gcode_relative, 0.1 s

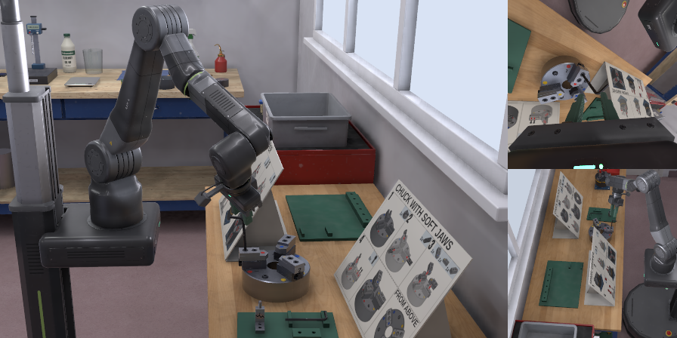R 399 -289 208, 13 54 -83, -61 71 36, 30. Base. Camera 332 -1647 805, 6 94 -33, 100 -6 1

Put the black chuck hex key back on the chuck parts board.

G91 G1 X-0.8 Y-3.7 Z-3.8 A3.6 B-7.8 C5.6 S30.4
